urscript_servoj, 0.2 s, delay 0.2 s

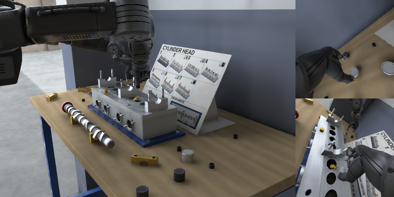R joints 95 34 -111 98 87 -35 8, 535 -39 141, 0 0 -100, 53 85 0, 12, tips 14 22 91, 15 57 92, 5 37 63, -8 34 56, -18 32 50. L joints 76 38 -90 59 61 -46 43, 696 304 84, -1 -1 -100, -99 -16 1, 36, tips 12 -6 105, 12 -73 105, 5 -36 62, -8 -33 55, -18 -32 50. Torso joints 778. Base. Camera 4 -1003 442, 49 82 -30, 85 -52 -3
servoj([1.6630, 0.6005, -1.9399, 1.7177, 1.5136, -0.6038, 0.1400]) # right
rq_move(217) # right
set_thumb([0.014, 0.022, 0.091]) # right
set_index([0.015, 0.057, 0.092]) # right
set_middle([0.005, 0.037, 0.063]) # right
set_ring([-0.008, 0.034, 0.056]) # right
set_little([-0.018, 0.032, 0.050]) # right
servoj([1.3264, 0.6652, -1.5783, 1.0239, 1.0615, -0.8078, 0.7428]) # left
rq_move(141) # left
set_thumb([0.012, -0.006, 0.105]) # left
set_index([0.012, -0.073, 0.105]) # left
set_middle([0.005, -0.036, 0.062]) # left
set_ring([-0.008, -0.033, 0.055]) # left
set_little([-0.018, -0.032, 0.050]) # left
set_torso([0.778])
set_base([0.000, 0.000, 0.0000])

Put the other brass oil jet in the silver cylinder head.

servoj([1.6420, 0.6028, -1.9284, 1.7141, 1.4930, -0.6035, 0.1446]) # right
servoj([1.2992, 0.6356, -1.5797, 0.9533, 1.0543, -0.7658, 0.7369]) # left
rq_move(143) # left
set_torso([0.782])
set_base([0.000, 0.000, 0.0006])
